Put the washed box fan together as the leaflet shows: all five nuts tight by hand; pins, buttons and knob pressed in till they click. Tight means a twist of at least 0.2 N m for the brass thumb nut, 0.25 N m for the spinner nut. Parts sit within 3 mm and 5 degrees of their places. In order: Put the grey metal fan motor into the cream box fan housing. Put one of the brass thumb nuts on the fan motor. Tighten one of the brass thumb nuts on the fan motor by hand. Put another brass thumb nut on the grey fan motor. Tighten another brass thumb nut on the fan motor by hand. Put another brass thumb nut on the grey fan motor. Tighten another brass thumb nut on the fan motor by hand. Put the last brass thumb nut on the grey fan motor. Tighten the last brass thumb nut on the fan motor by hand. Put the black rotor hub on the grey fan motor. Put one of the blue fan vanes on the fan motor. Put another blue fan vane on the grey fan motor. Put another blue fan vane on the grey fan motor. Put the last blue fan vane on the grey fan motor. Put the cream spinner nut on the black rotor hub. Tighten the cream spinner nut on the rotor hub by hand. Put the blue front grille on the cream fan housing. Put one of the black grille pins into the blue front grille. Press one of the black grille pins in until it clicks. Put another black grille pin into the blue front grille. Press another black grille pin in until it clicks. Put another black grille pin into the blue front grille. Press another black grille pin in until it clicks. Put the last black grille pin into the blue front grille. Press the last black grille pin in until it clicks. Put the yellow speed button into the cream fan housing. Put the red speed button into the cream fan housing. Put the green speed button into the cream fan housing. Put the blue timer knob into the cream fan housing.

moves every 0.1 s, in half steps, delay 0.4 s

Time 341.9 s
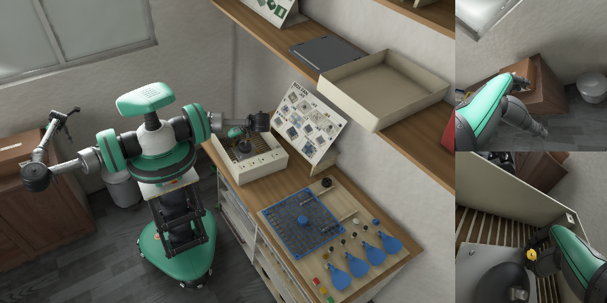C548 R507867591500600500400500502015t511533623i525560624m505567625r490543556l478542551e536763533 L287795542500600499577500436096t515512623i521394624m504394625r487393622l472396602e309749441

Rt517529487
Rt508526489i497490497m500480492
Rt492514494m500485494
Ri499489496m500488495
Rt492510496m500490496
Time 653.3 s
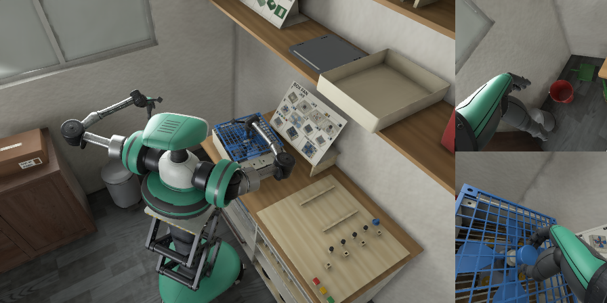C548 R526833584500600500507500600038t516520624i524573625m506573625r490543556l478542551e558781481 L392795583499600500499500400096t515512623i521394624m504394625r487393622l472396602e327750502

hold
hold
hold
R502500498
R502498498
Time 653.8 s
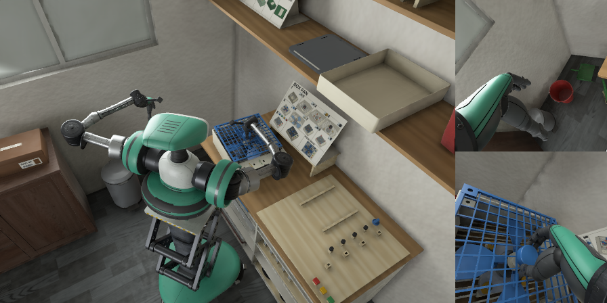C548 R527836584501600500507500600038t516520624i524573625m506573625r490543556l478542551e557782481 L392795583499600500499500400096t515512623i521394624m504394625r487393622l472396602e327750502

R502498498
hold
R500498500
hold
R498500500498500500500
R496504498
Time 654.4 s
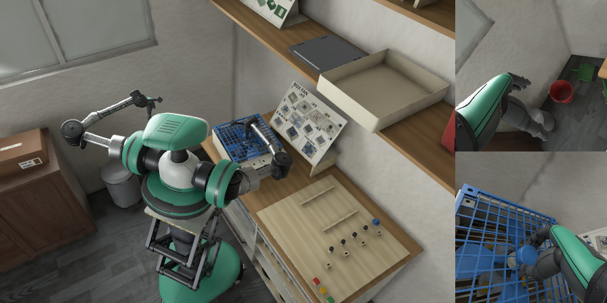C548 R527836584501600500507500600038t516520624i524573625m506573625r490543556l478542551e558782481 L392795583499600500499500400096t515512623i521394624m504394625r487393622l472396602e327750502

R496508498498498500500
R498510498
R500508500
R500508500
R500506500
R500506500
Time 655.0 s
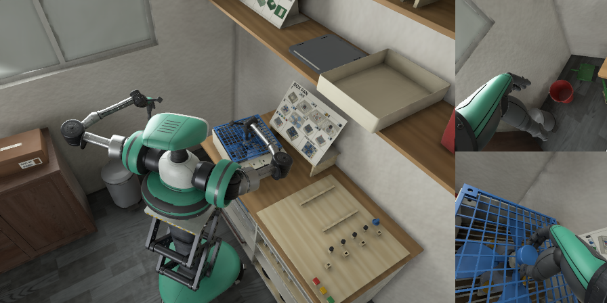C548 R526838584501600499506501600038t516520624i524573625m506573625r490543556l478542551e557783481 L392795583499600500499500400096t515512623i521394624m504394625r487393622l472396602e327750502

R500506500
R500506498
R500506498
R500506498
R500506500
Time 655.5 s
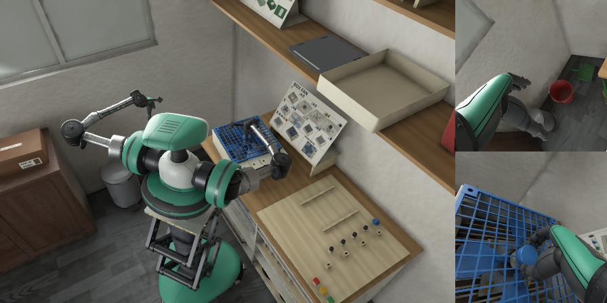C548 R526840584501600499506501600038t516520624i524573625m506573625r490543556l478542551e557784482 L392795583499600500499500400096t515512623i521394624m504394625r487393622l472396602e327750502

R500506500
R500506500
R500498500t502535488i497481495
hold
hold
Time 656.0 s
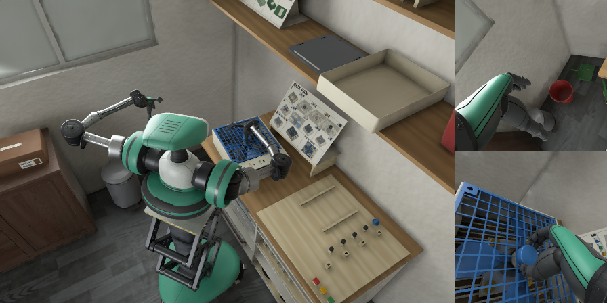C548 R526842584501600499506501600038t516520624i524573625m505573625r490543556l478542551e556784482 L392795583499600500499500400096t515512623i521394624m504394625r487393622l472396602e327750502

hold
hold
hold
R502498498
R502502498
R502504498
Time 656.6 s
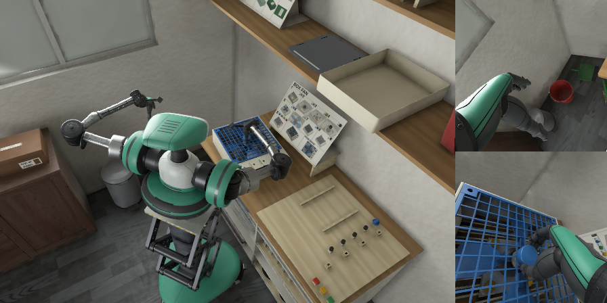C548 R526842584501600499506501600038t515520624i524573625m505573625r490543556l478542551e556784482 L392795583499600500499500400096t515512623i521394624m504394625r487393622l472396602e327750502

R502506500
R502504500
R500502500
hold
hold
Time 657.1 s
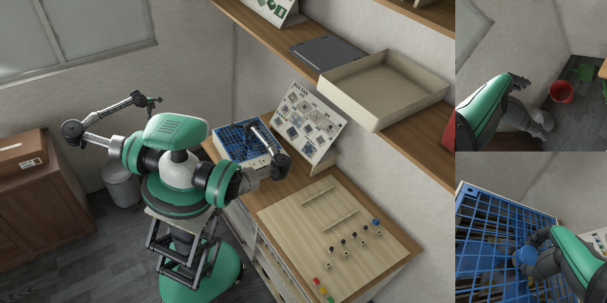C548 R527843584501600499506501600038t515520624i524573625m505573625r490543556l478542551e556785481 L392795583499600500499500400096t515512623i521394624m504394625r487393622l472396602e327750502

hold
hold
R500500500
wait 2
Rt501525493i498486497m501487496
Rt500507499i499496499m500496499
Rt500499500i500501500m500501500
Rt500499500i500501500
Rt500499500i500502500m500502500
Rt500499500i500502500m500502500
Rt500497500i500504500m500504500
Ri500503500
Rt500497500i500501500m500501500r500499502l500499502
Rt500499500i500499500r500499504l500499503
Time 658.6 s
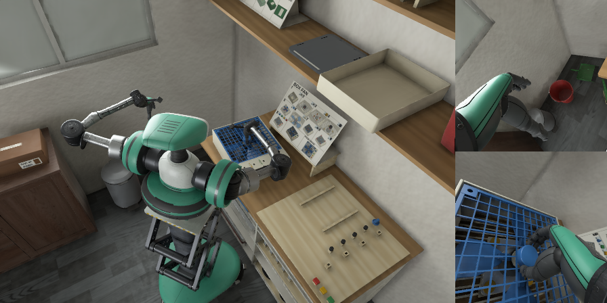C548 R527844584501600499506501600044t515517624i524576625m505576625r490543556l478542551e556785481 L392795583499600500499500400096t515512623i521394624m504394625r487393622l472396602e327750502

R498498500t500501500m501499500r500497505l501498506
Rr500499506l501499503
hold
Rr500501503l500500502
Rr500500502
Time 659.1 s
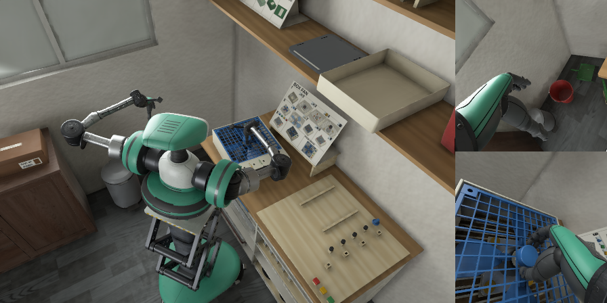C548 R527844584501600499506501600048t515514624i524577625m506578625r490541560l478541554e556785481 L392795583499600500499500400096t515512623i521394624m504394625r487393622l472396602e327750502

R502494498r500500502
R502474496l500500501
R509456489500506500500t500502500m500499500l501499502
R527452460500520500500t500501500l501500501
R548462428500532500500l501499501
R563480406500542500500t500501500
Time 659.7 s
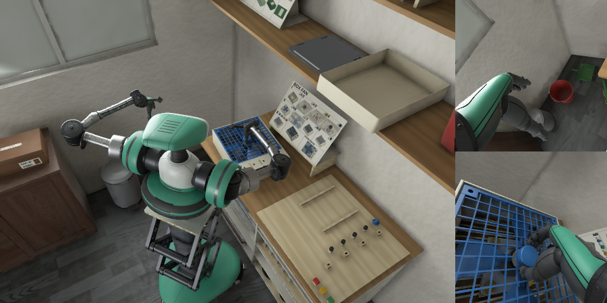C548 R527843583501600499506501600047t515515625i524577625m506578625r490540565l478540558e557784481 L392795583499600500499500400096t515512623i521394624m504394625r487393622l472396602e327750502

R570494395500548500500e538484411
R574500392498550500500t500505499i500498500m500497499r500500499l500500499
R574500392498550500500t500501500m500499500r500499500l500501500
R574502392498550500500t500504500i500498500m500498500r500500499
R574502392498550500500t500499500i500500501m500501500r500500501l500500501
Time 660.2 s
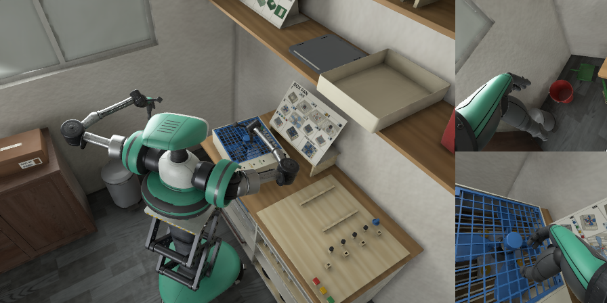C548 R538834568501600500532500595045t515517625i524577625m506577625r490540566l479539560e566780464 L392795583499600500499500400096t515512623i521394624m504394625r487393622l472396602e327750502

R574502392498550500500i500499500m500499500
R573502390498550500500t499500500
R573502390498550500500t499500500
R574502392498552500500
R574500392500552500500t500505500i500497500m500498500r500500499l500500499
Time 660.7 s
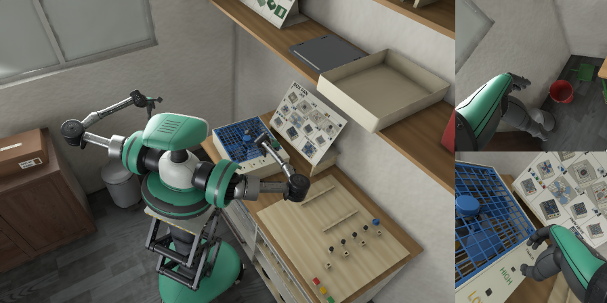C548 R559833536500600500574500567041t515519624i524575626m506575625r490540566l479539560e570776439 L392795583499600500499500400096t515512623i521394624m504394625r487393622l472396602e327750502

R574500392500550500500t501500500i500501500m500500501
R571502391498550500500t501505500i500498500m500497500
R572500393498550500500t500501500i500499500m500499500
R572500393498550500500t500499500i500499500r500500501l501500500e473474445
R572500395500550500500t499498500e472482451
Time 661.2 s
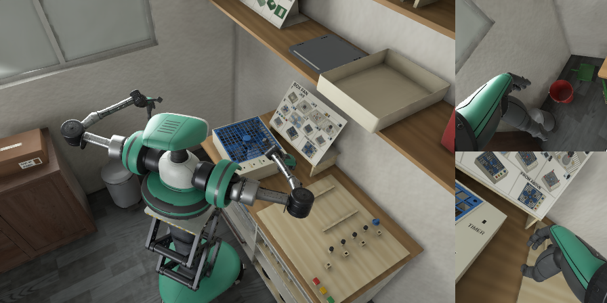C548 R579833507500600501596500527037t515522624i524573625m506574625r490540566l478539559e567768417 L392795583499600500499500400096t515512623i521394624m504394625r487393622l472396602e327750502

R574500394500550500500
R572500395498548500500m500499500
R572500393498548500500t500505499i500498500m500497499r500500499
R572500393500550500500t500501500m500499500r500501500
R572500395500550500500t501504500m500498500r500500499
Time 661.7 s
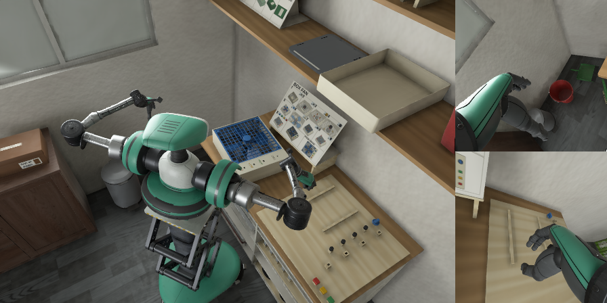C548 R599833479500600501598500480036t515521624i524572625m506573625r490540566l479539559e560761403 L392795583499600500499500400096t515512623i521394624m504394625r487393622l472396602e327750502

R572500395498550500500t500498500i500501500m500501500r499500500
R572500395498550500500t500503500i500498500m500498500r500500499e498504496
R570504397500548500500t500499500i500501500m500499500r500500501e504510503
R565520405500544500500t500504500i500498500m500498500r500500499e512510513
R556542417500538498500t500499500i500500501m500501500r500500501e519514522
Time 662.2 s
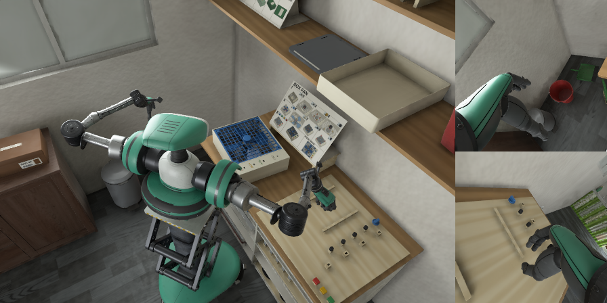C548 R619833450500600500579500439031t515524624i524571625m506570625r490540566l479539559e555757397 L392795583499600500499500400096t515512623i521394624m504394625r487393622l472396602e327750502

R539566443498528498500i500499500m500501500
R522580469498516498500
R509570491
R502550498
R498526500500500500500
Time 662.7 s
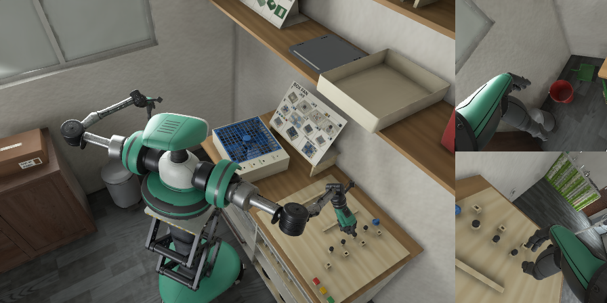C548 R634840427500600501552501415029t515525624i524570626m506570625r490540566l479539559e558761401 L392795583499600500499500400096t515512623i521394624m504394625r487393622l472396602e327750502

R498508500
hold
hold
R502516504
R504532503
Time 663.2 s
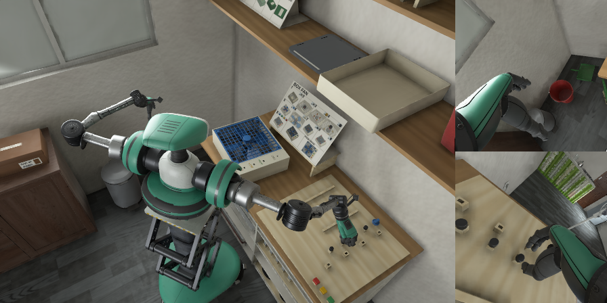C548 R636853425500600500548500412031t515524624i524569625m506570625r490540567l479539559e561764405 L392795583499600500499500400096t515512623i521394624m504394625r487393622l472396602e327750502

R504538503
R502532502
R500520500
hold
hold
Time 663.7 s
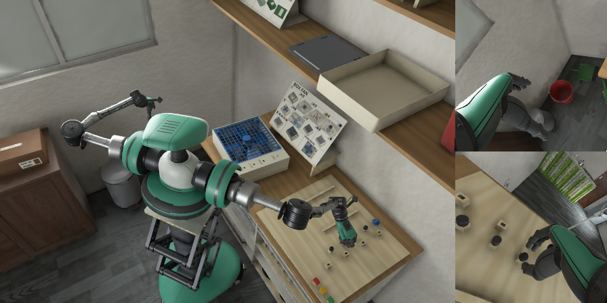C548 R637859426500600500548500412031t515524624i524569625m506570625r490540567l479539559e563766408 L392795583499600500499500400096t515512623i521394624m504394625r487393622l472396602e327750502

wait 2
Rt500502500i500498500m500498500
Rt500504500i500496500m500495500
Ri500496500
Rt500503500i500495500m500495500
Rt500503500i500495500m500495500
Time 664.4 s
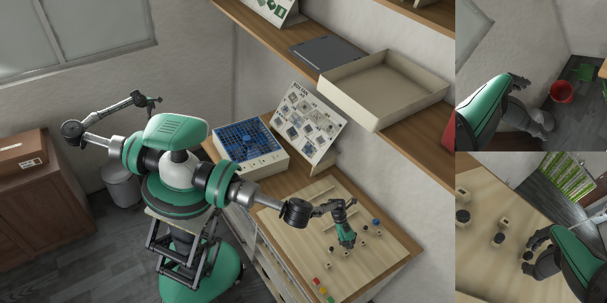C548 R637861426500600500548500412030t515524624i524569625m506570625r490540567l479539559e564766410 L392795583499600500499500400096t515512623i521394624m504394625r487393622l472396602e327750502

Rt500503500i500495500m500495500
Rt500503500i500495500m500495500
Rt500503500i500495500m500495500
Rt500499500i500495500m500501500
Rt500504499i499498499m500498499r500500499
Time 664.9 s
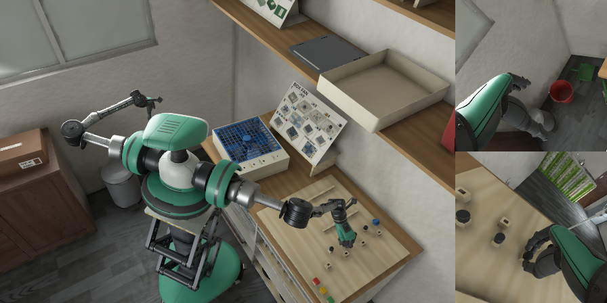C548 R637861426500600500548500412016t515530624i524561625m506561625r490540567l479539559e564766410 L392795583499600500499500400096t515512623i521394624m504394625r487393622l472396602e327750502

Rt501510497i499497498m500495497r500500497l500500498
hold
Rr500500497l501500497
Ri499495499r500500497
Rr500500497l501501498
